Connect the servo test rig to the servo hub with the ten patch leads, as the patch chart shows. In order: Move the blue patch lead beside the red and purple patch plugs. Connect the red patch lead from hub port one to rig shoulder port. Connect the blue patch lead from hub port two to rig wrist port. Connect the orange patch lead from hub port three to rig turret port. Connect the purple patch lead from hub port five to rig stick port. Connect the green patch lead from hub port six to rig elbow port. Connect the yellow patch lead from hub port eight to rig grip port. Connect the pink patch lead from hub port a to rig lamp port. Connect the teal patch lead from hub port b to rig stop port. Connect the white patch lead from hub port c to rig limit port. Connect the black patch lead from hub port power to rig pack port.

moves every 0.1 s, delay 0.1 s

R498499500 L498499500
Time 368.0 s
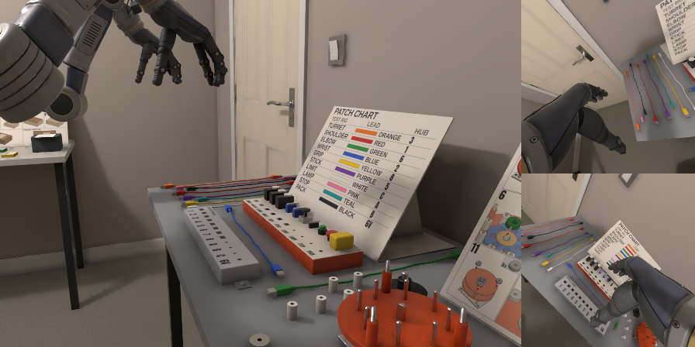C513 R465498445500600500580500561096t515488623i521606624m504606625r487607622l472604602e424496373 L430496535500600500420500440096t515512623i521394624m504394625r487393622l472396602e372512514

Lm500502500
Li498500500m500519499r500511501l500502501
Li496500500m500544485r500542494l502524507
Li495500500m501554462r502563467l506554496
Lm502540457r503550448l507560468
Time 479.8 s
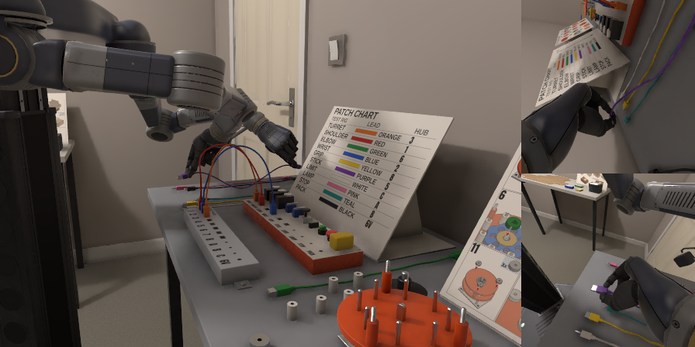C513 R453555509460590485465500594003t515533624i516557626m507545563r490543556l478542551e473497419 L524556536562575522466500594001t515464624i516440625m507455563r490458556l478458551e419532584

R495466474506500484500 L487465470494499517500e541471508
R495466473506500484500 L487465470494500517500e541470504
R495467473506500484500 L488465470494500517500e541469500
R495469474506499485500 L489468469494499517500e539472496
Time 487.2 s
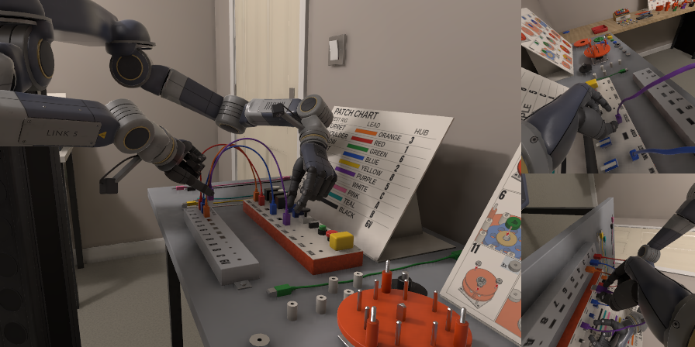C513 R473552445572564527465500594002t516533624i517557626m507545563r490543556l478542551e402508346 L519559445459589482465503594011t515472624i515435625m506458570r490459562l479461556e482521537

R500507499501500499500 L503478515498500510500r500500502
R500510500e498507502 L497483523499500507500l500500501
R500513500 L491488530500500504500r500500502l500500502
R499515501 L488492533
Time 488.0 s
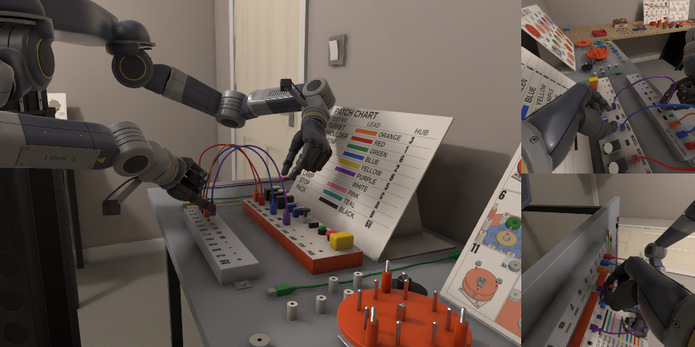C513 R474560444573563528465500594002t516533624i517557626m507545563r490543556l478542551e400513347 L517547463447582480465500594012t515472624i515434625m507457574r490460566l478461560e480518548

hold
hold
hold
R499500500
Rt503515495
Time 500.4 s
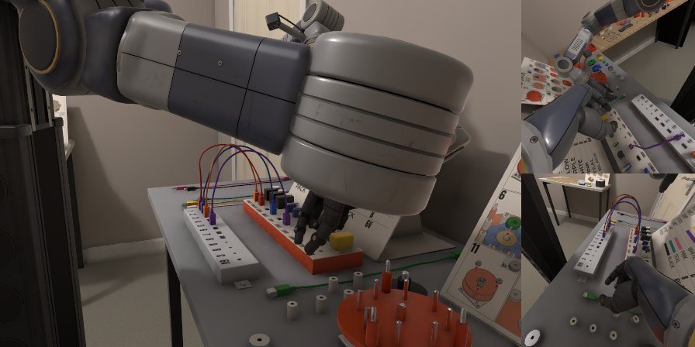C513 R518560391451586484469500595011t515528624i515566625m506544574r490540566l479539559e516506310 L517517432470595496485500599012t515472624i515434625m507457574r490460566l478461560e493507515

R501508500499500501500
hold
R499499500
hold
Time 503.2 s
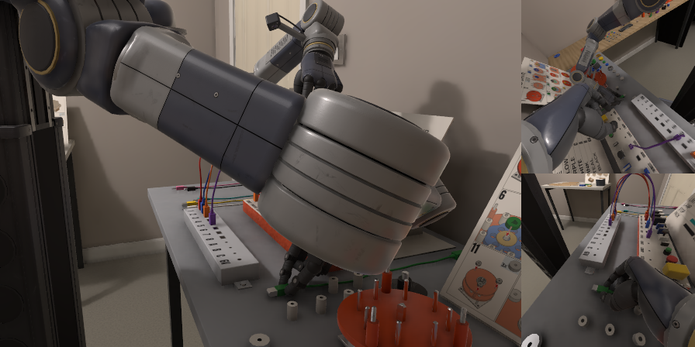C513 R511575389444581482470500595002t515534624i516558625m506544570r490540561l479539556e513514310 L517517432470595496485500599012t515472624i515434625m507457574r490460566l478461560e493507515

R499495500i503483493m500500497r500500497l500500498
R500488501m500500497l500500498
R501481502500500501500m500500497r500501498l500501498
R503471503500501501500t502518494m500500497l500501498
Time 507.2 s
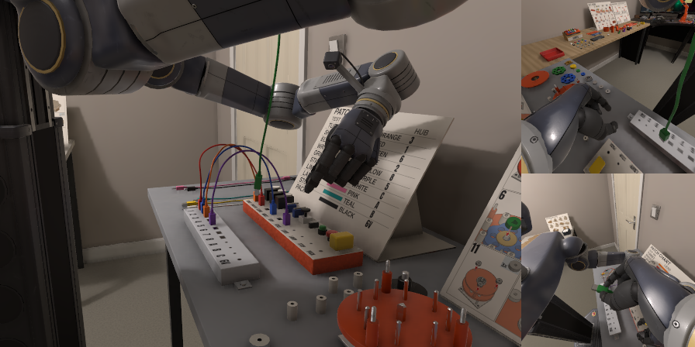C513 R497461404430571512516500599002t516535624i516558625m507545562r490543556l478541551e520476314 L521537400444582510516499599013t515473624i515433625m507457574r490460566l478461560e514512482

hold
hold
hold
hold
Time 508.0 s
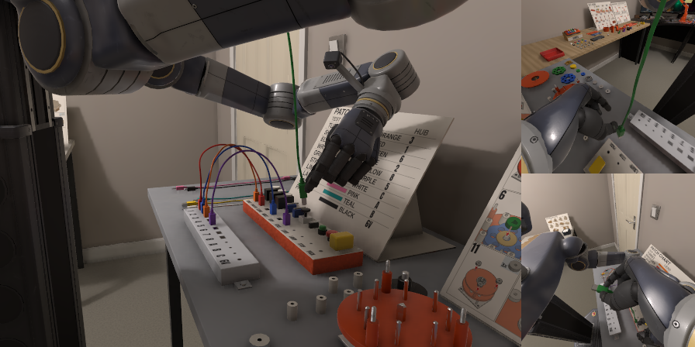C513 R497461404430571512516500599002t516535624i516558625m507545562r490543556l478541551e520476314 L521537400444582510516499599013t515473624i515433625m507457574r490460566l478461560e514512482

hold
hold
hold
hold
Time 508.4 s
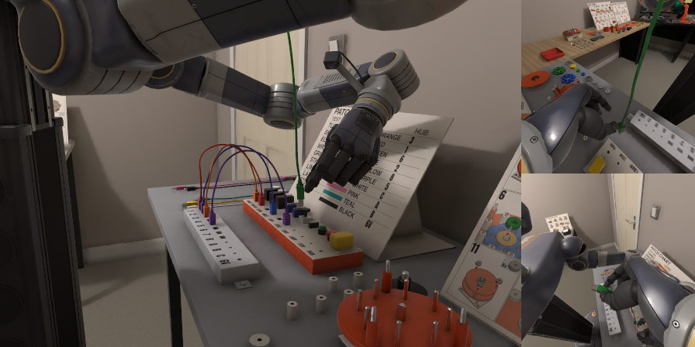C513 R497461404430571512516500599002t516535624i516558625m507545562r490543556l478541551e520476314 L521537400444582510516499599013t515473624i515433625m507457574r490460566l478461560e514512482

hold
hold
hold
hold
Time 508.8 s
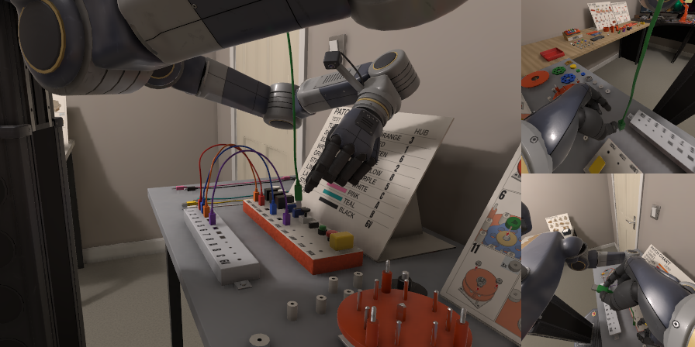C513 R497461404430571512516500599002t516535624i516558625m507545562r490543556l478541551e520476314 L521537400444582510516499599013t515473624i515433625m507457574r490460566l478461560e514512482

hold
hold
hold
hold
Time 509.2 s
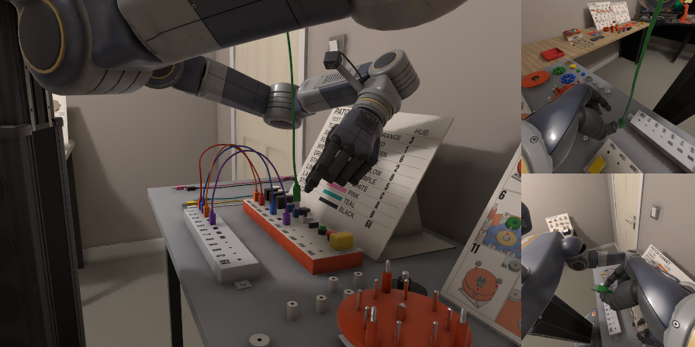C513 R497461404430571512516500599002t516535624i516558625m507545562r490543556l478541551e520476314 L521537400444582510516499599013t515473624i515433625m507457574r490460566l478461560e514512482

Rt501517494i503482493
hold
hold
hold
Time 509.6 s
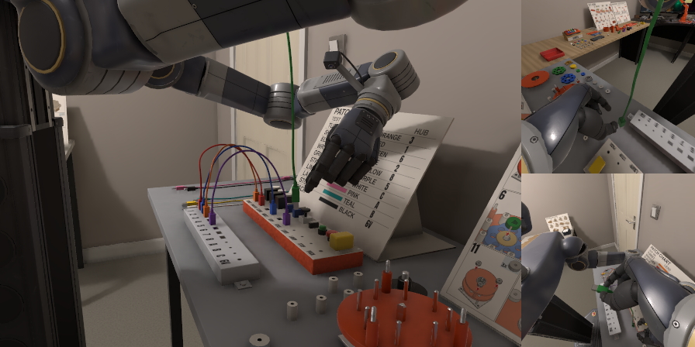C513 R497461404430571512516500599002t515535624i516558625m507545562r490543556l478541551e520476314 L521537400444582510516499599013t515473624i515433625m507457574r490460566l478461560e514512482

hold
hold
hold
hold
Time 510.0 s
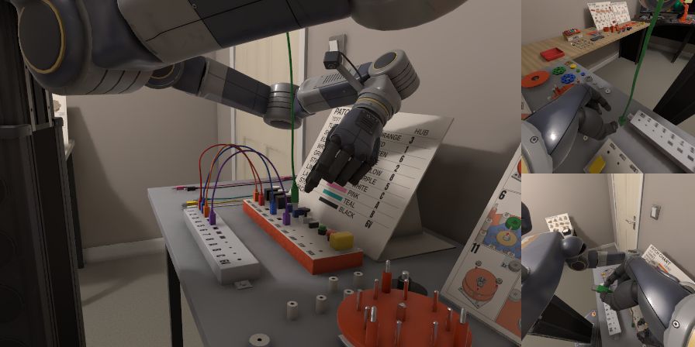C513 R497461404430571512516500599002t515535624i516558625m507545562r490543556l478541551e520476314 L521537400444582510516499599013t515473624i515433625m507457574r490460566l478461560e514512482

hold
hold
L495500503501499499500
L490500506502497497500
L488503508503496496500
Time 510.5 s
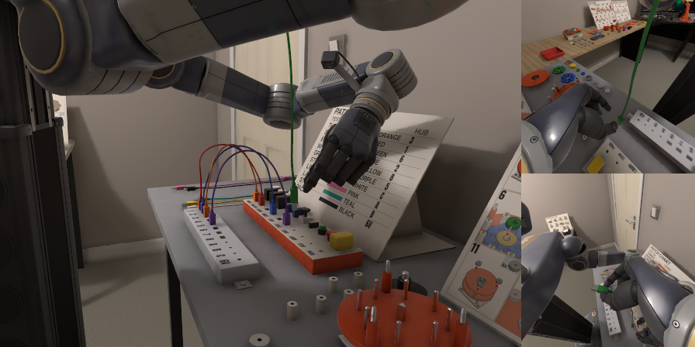C513 R498461404430571512516500599002t515535624i516558625m507545562r490543556l478541551e520476314 L520537401445583510515498599013t515473624i515433625m507457574r490460566l478461560e514512483

L488505508503497497500t500495500i500504500
L490506505i500505500
L493506502t500495500i500505500
L497504500t500495500i501505500
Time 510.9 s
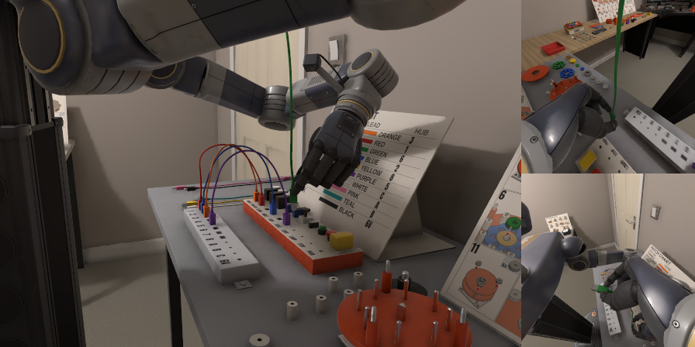C513 R497461404430571512516500599002t515535624i516558625m507545562r490543556l478541551e520476314 L515539403447584511511495599007t515469624i515437626m507457574r490460566l478461560e511514488

L499501500500500499500t500496500i501505500
Lt500496500i501506500
Lt500497499i500504499r500499499
Lt501491497i501509497m500500498r500500498l501499498
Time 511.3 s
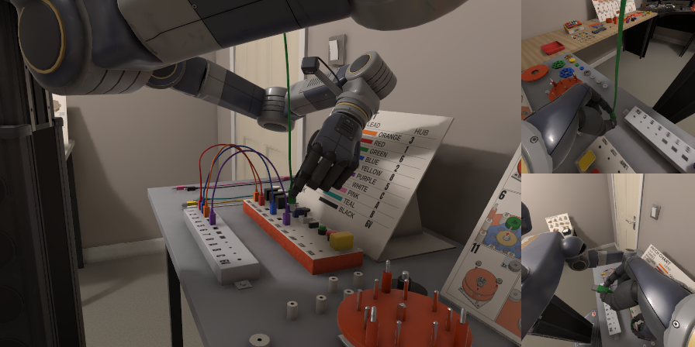C513 R497461404430571512516500599002t515535624i516558625m507545562r490543556l478541551e520476314 L515540403448585511511495599003t515466625i516441626m507457574r490460566l478461560e511515489

Lt501485494i502513494m500500497r500500497
Li502513495m500500497r500500497l501500497
Lt501485495i502515495m500500497r500500497l501500497
Lm500500497r500500497
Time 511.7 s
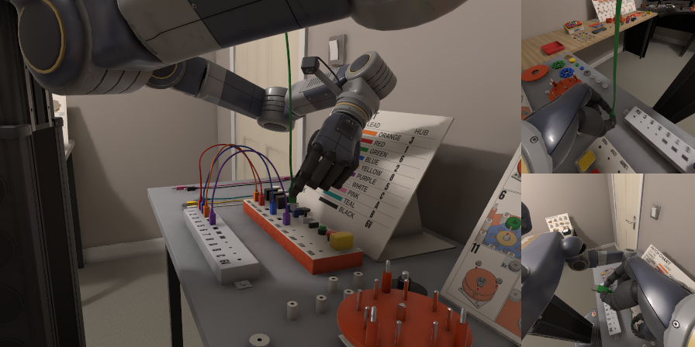C513 R497461404430571512516500599002t515535624i516558625m507545562r490543556l478541551e520476314 L515540403448585511511495599001t515465624i516441625m507457571r490460563l479461557e511515489

R499502500500499498500 L500498502500499500500m500500497r500500497l500500498
R500506500500498496500 L503497504500498500500m500500497r500500497l500500498
R501512499501497492500 L506494507500497499500
R501517499501496488500 L509491510499496498500m500500497r500499497l500499498
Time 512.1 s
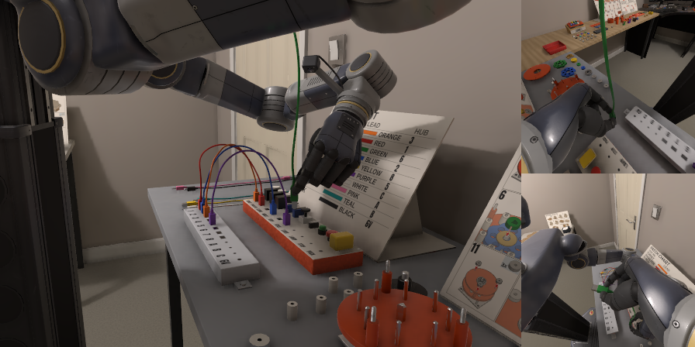C513 R498463403433574510514499599002t515535624i516558625m507545562r490543556l478541551e520477314 L516539404448585509509495599001t515465624i516442626m507456568r491460560l479461554e511514489

R502521498501495486500 L511489513499494498500
R502525498501493484500e500508498 L512488514500494498500m500500497l500499498
R503526497502493483500e498508496 L513488515500494498500e497491511
R503526497502494482500e498510495 L514488515499493498500m500499498r499499499l500499499e496491512
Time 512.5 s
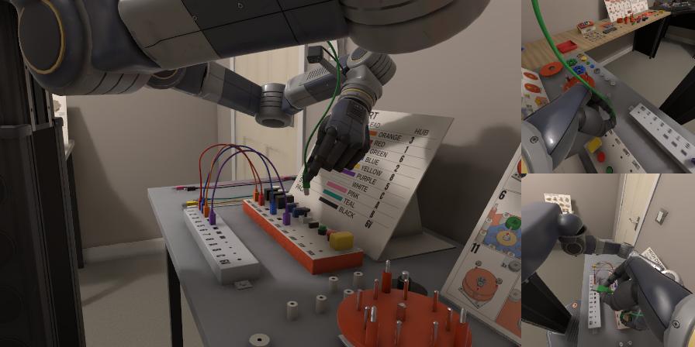C513 R500474402451587507504495600002t515535624i516558625m507545562r490543556l478541551e520480314 L522535410450586505501495600001t515465624i516442626m507456564r491459557l479459552e509513494

R502526497502494483500e498510496 L514488515499493498500
R502526497501493483500 L513488514500494499500
R502527497501493483500 L513488514500494499500r500498499
R502527497502494483500 L514488515499493498500
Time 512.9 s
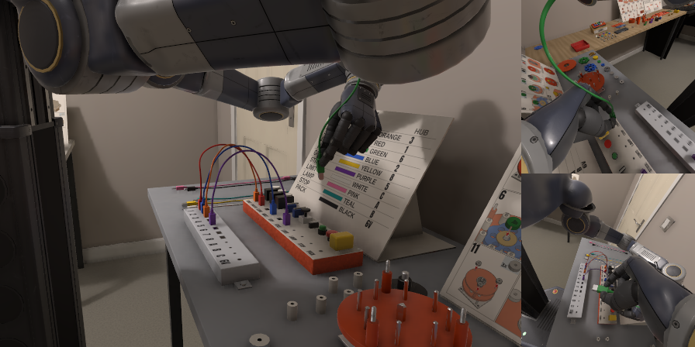C513 R503486401474596505493493599002t515535624i516558625m507545562r490543556l478541551e519485311 L528529416452587499490496599002t515465624i516442626m507455563r490458556l478459551e507509499

R503527497502494483500 L513487515499493497500
R502527496501493483500e494516491 L513487514500494498500
R502527496501493483500e493516491 L513488514500494498500
R502527496502494483500e491517491 L513488514500493498500
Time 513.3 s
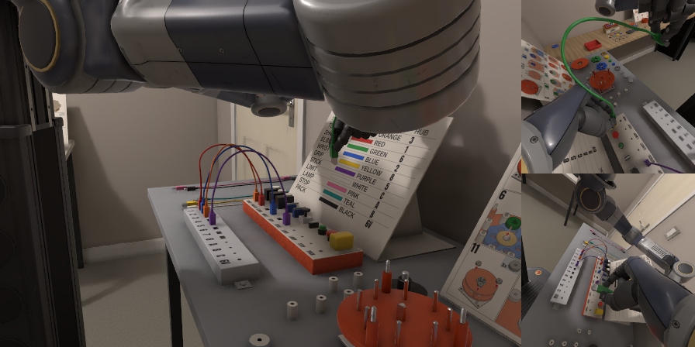C513 R505498399499600506481494598002t515535624i516558625m507545562r490543556l478541551e517492309 L535524422455589493480498598002t515465624i516442626m507455563r490457556l478458551e505507502

R502527497502494483500 L513488514499493498500
R502527496501494483500 L513488514499494498500
R502525497501494485500 L512490513500495498500
R502521497501495487500 L510490511500495498500
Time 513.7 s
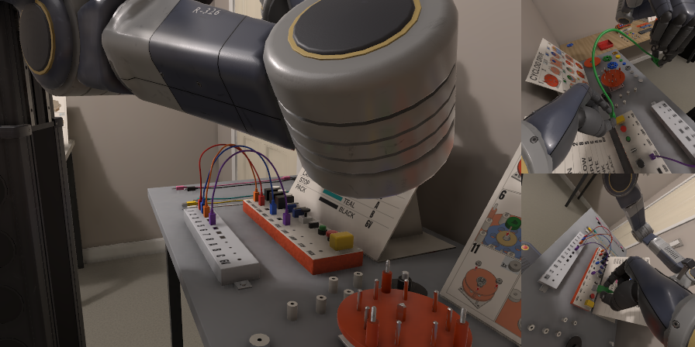C513 R508511398524597510470498595002t515535624i516558625m507545562r490543556l478541551e513500305 L541519428459590488470499595002t515465624i516442626m507455563r490457556l478458551e503504505

R501514498501496491500 L507493508500496499500
R499508499501498494500 L503496505
R499504499 L501498502500499500500
hold
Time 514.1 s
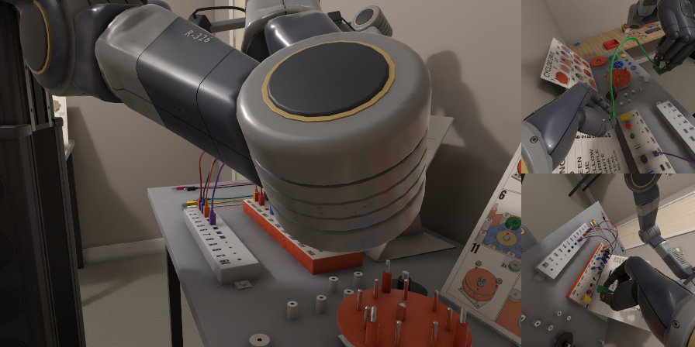C513 R509516397535593513466500594002t515535624i516558625m507545562r490543556l478541551e510507303 L544517431460591486466500594002t515465624i516442626m507455563r490457556l478458551e503503507

hold
hold
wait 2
B497505497
B491513493
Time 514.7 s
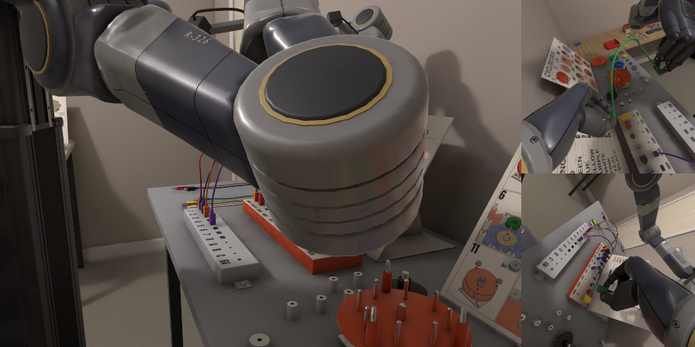C513 R509516397535593513466500594002t515535624i516558625m507545562r490543556l478541551e509508302 L545517431460591486465500594002t515465624i516442626m507455563r490457556l478458551e503503507

B484522488
B478530484
B473537480
Lt503486495 B469543476
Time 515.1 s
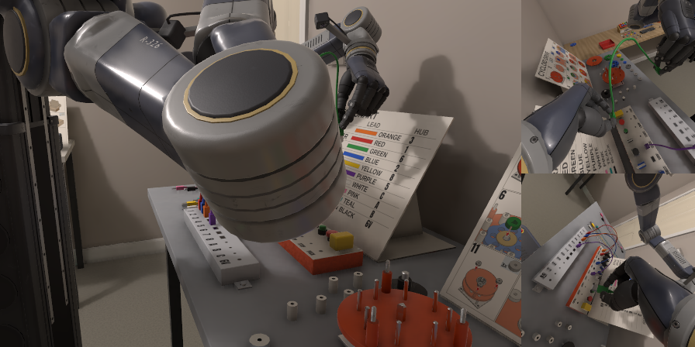C513 R500516404536593511470500595002t515535624i516558625m507545562r490543556l478541551e499507308 L537517436460591487469500595002t515465624i516442626m507455563r490457556l478458551e499503513

B466548474
B464552472
B463554471
B463554471
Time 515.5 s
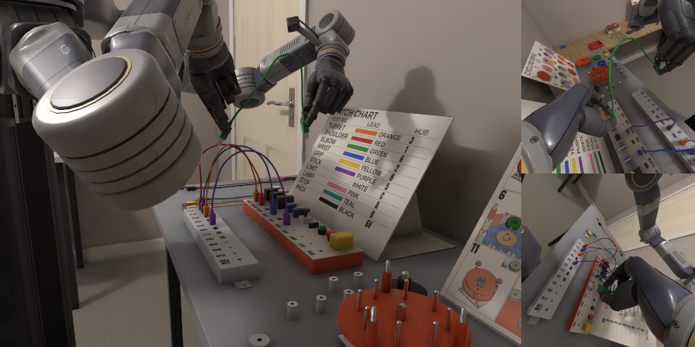C513 R482516419536593508478500598002t515535624i516558625m507545562r490543556l478541551e474508323 L522517448459591491477500597002t516465624i516442626m507455563r490457556l478458551e491503526

B464552472
Lt501486496i503515494 B467548473
B470544475
B473538479
